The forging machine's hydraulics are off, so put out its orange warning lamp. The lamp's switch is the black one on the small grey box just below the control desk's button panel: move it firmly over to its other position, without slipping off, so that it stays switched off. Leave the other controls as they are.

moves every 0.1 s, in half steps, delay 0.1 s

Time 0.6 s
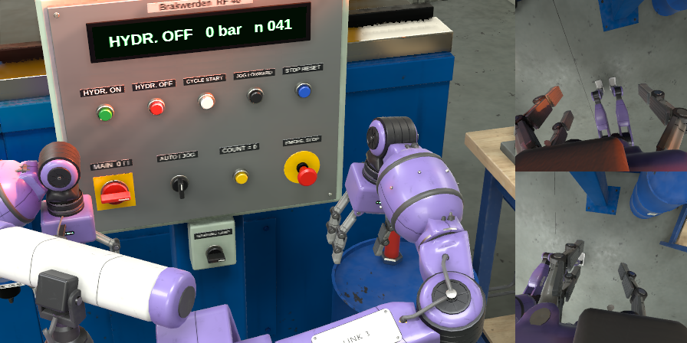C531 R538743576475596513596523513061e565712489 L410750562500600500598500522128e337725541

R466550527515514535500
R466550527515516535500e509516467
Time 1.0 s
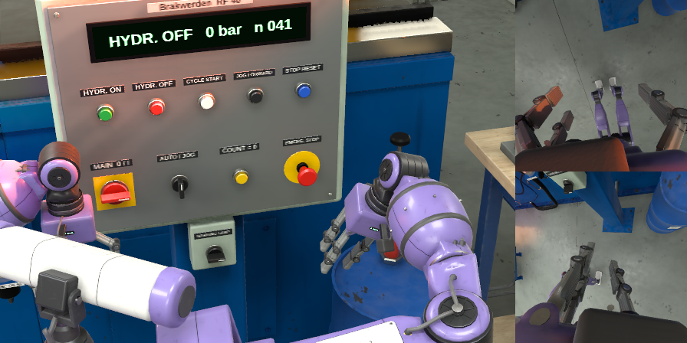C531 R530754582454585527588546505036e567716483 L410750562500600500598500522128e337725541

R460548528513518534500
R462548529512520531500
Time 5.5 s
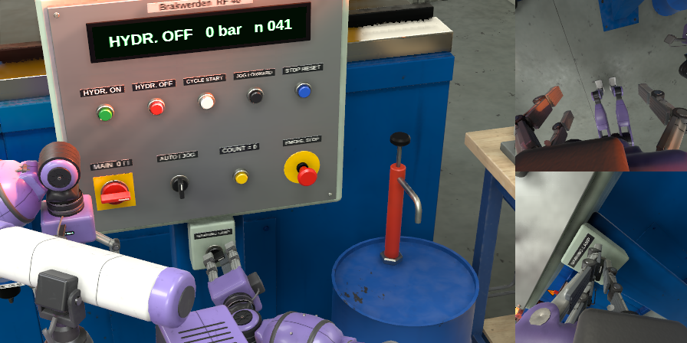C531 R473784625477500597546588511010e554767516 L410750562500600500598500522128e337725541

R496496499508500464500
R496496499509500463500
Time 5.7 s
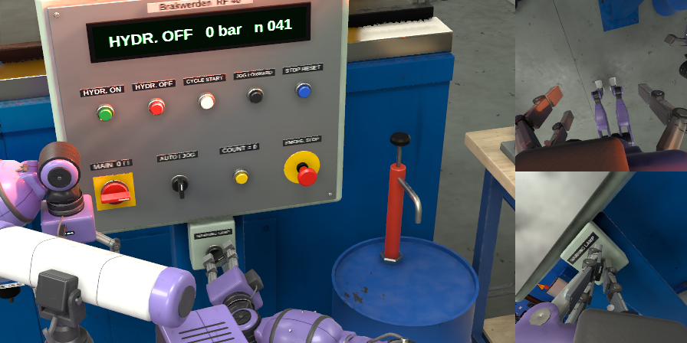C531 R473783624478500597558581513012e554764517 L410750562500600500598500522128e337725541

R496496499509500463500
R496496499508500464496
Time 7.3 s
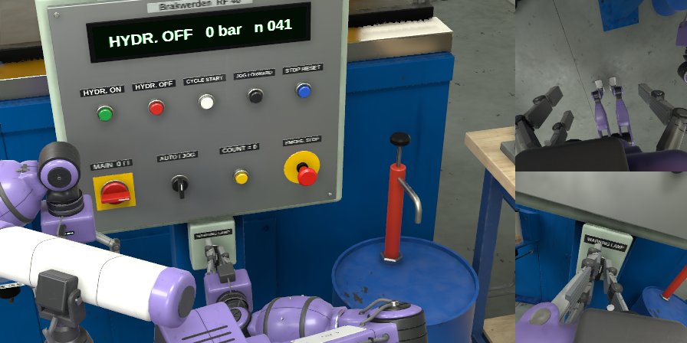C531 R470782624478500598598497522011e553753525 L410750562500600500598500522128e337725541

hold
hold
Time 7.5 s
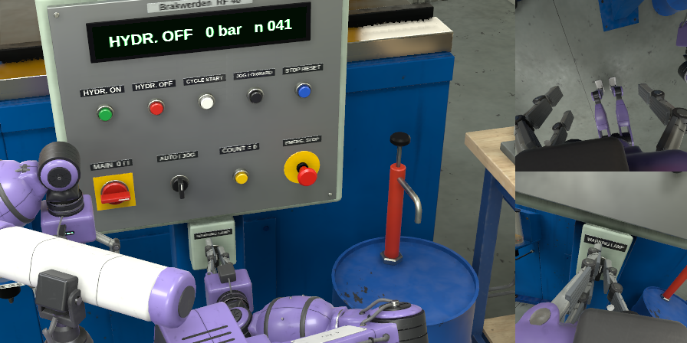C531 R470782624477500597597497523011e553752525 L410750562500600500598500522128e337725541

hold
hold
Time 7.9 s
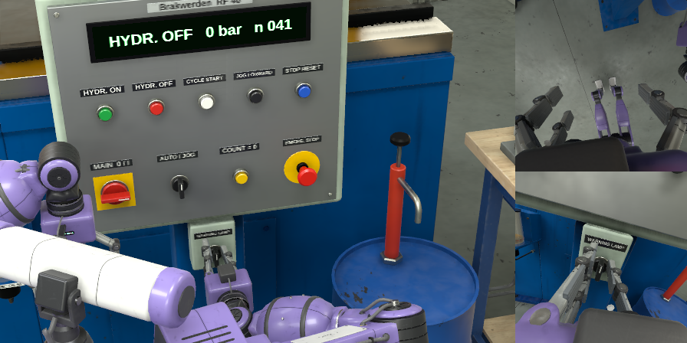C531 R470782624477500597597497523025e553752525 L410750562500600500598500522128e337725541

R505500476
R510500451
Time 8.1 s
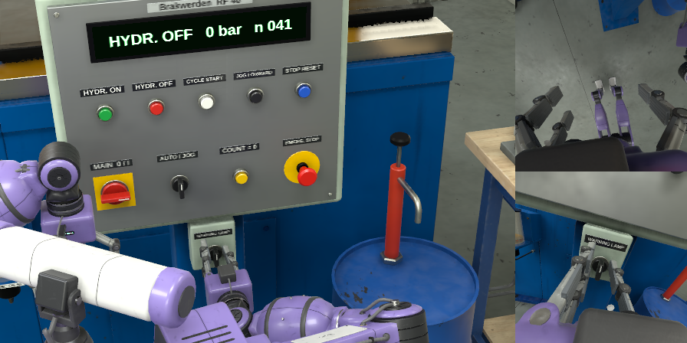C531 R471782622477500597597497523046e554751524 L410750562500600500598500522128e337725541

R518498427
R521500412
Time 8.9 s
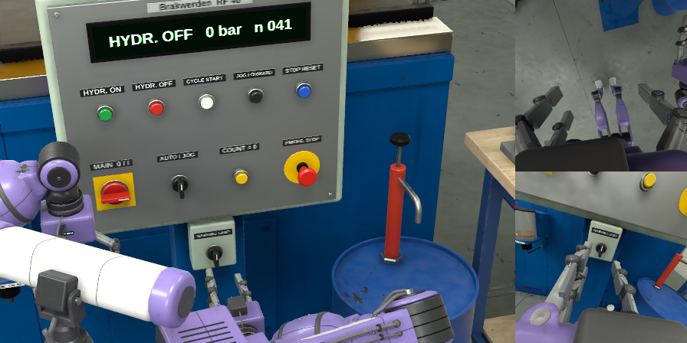C531 R476782598477500597597497523045e560739516 L410750562500600500598500522128e337725541

hold
hold
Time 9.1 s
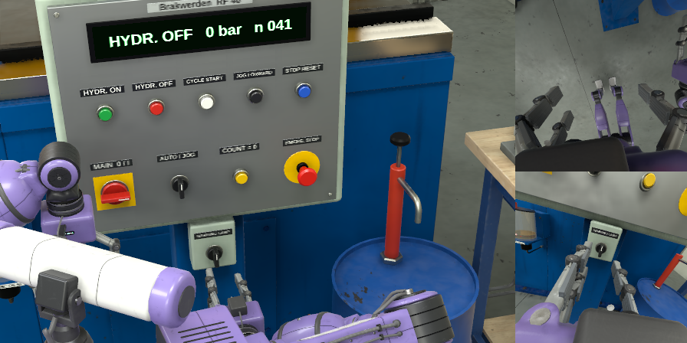C531 R476782598477500597597497523045e560739516 L410750562500600500598500522128e337725541

hold
hold
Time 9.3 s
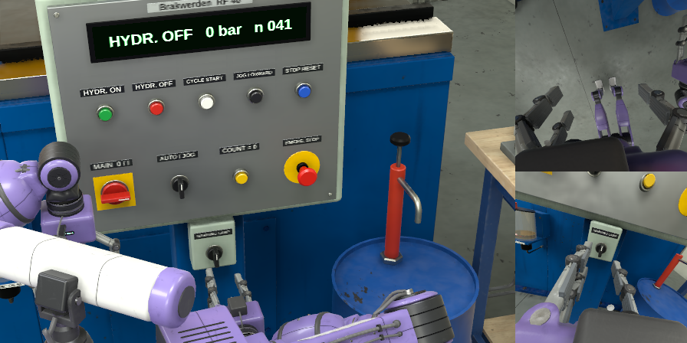C531 R476782598477500597597497523045e560739516 L410750562500600500598500522128e337725541

hold
hold
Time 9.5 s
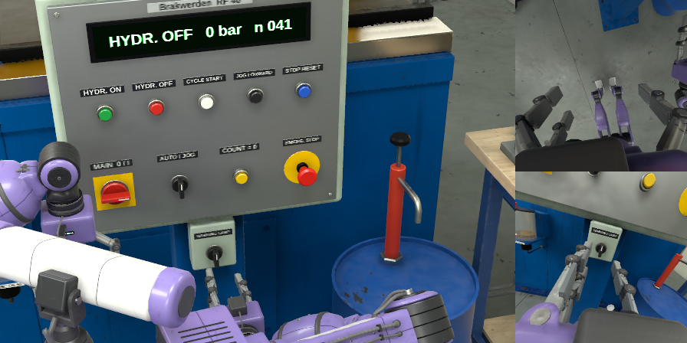C531 R476782598477500597597497523045e560739516 L410750562500600500598500522128e337725541

hold
hold
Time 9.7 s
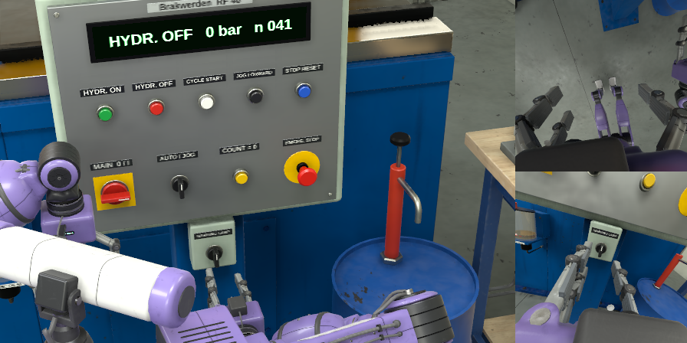C531 R476782598477500597597497523045e560739516 L410750562500600500598500522128e337725541

done
